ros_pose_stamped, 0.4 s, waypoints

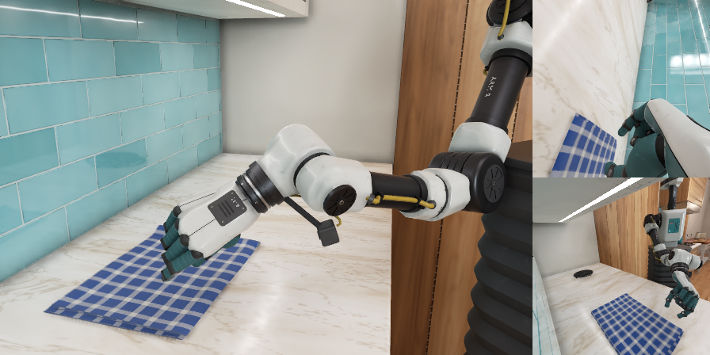R 651 -219 88, 28 -61 -74, 91 41 2, 25, tips 15 18 124, 15 73 125, 6 43 74, -10 41 66, -21 40 59. Camera 825 321 376, -47 -84 -27, -87 49 0
pose: {position: {x: 0.6512, y: -0.2190, z: 0.0882}, orientation: {x: 0.512, y: 0.780, z: -0.188, w: 0.306}}
gripper: {position: 0.0249}
thumb: {thumb_x: 0.0150, thumb_y: 0.0181, thumb_z: 0.1243}
index: {index_x: 0.0152, index_y: 0.0727, index_z: 0.1255}
middle: {middle_x: 0.0064, middle_y: 0.0434, middle_z: 0.0745}
ring: {ring_x: -0.0097, ring_y: 0.0408, ring_z: 0.0660}
little: {little_x: -0.0215, little_y: 0.0396, little_z: 0.0595}

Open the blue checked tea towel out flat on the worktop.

pose: {position: {x: 0.6509, y: -0.2203, z: 0.0862}, orientation: {x: 0.513, y: 0.781, z: -0.184, w: 0.304}}
gripper: {position: 0.0241}
thumb: {thumb_x: 0.0151, thumb_y: 0.0199, thumb_z: 0.1241}
index: {index_x: 0.0148, index_y: 0.0738, index_z: 0.1255}
middle: {middle_x: 0.0064, middle_y: 0.0433, middle_z: 0.0747}
ring: {ring_x: -0.0097, ring_y: 0.0408, ring_z: 0.0662}
little: {little_x: -0.0213, little_y: 0.0396, little_z: 0.0598}
